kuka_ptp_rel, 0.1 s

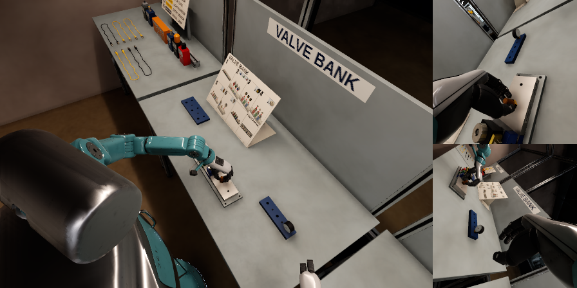R joints 7 28 8 111 71 -63 -60, 481 -260 172, 50 19 -85, 45 78 44, 30, tips 15 24 125, 24 69 125, 6 69 125. L joints 24 41 -35 106 43 -60 3, 458 209 61, -1 1 -100, -83 55 1, 12, tips 15 -34 125, 24 -62 125, 7 -60 126. Torso joints 409. Base. Camera 182 -229 977, 30 53 -79, 87 -49 0

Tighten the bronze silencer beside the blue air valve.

R: GRIP(30.0)
L: PTP_REL {A1 -1.86, A2 -3.99, A3 1.15, A4 1.68, A5 -10.27, A6 -5.88, A7 11.14}
L: GRIP(8.0)
L: SET_thumb({thumb_x -0.4, thumb_y 1.8, thumb_z -0.9})
L: SET_index({index_x 0.2, index_y 4.6, index_z 0.3})
L: SET_middle({middle_x 0.2, middle_y -3.2, middle_z -0.9})
